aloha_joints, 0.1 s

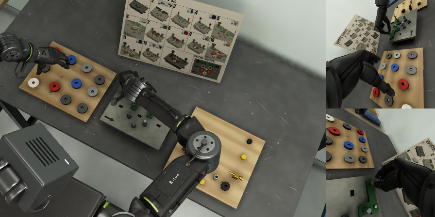R joints 82 22 -104 93 55 -41 43, 532 44 93, 1 2 -100, 70 71 2, 7, tips 13 28 105, 20 49 105, 5 48 105, -8 36 48, -19 35 44. L joints 73 81 -87 117 88 -42 -11, 450 282 144, 0 0 -100, -71 71 0, 81, tips 13 10 103, 18 -89 104, 3 -90 105, -11 -90 102, -24 -88 86. Torso joints 809. Base. Camera 34 -251 1396, 35 10 -93, 46 -89 8
[1.266, 1.410, -1.517, 2.051, 1.529, -0.736, -0.192, 1.00, 0.013, 0.010, 0.103, 0.018, -0.089, 0.104, 0.003, -0.090, 0.105, -0.011, -0.090, 0.102, -0.024, -0.088, 0.086, 1.433, 0.375, -1.824, 1.622, 0.965, -0.721, 0.751, 0.09, 0.013, 0.028, 0.105, 0.020, 0.049, 0.105, 0.005, 0.048, 0.105, -0.008, 0.036, 0.048, -0.019, 0.035, 0.044, 0.809, 0.000, 0.000, 0.000]

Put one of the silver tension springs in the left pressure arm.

[1.266, 1.410, -1.517, 2.051, 1.529, -0.736, -0.192, 1.00, 0.013, 0.010, 0.103, 0.018, -0.089, 0.104, 0.003, -0.090, 0.105, -0.011, -0.090, 0.102, -0.024, -0.088, 0.086, 1.419, 0.372, -1.827, 1.611, 0.951, -0.712, 0.753, 0.00, 0.013, 0.037, 0.102, 0.020, 0.045, 0.104, 0.005, 0.043, 0.103, -0.008, 0.036, 0.048, -0.018, 0.035, 0.044, 0.809, 0.000, 0.000, 0.001]
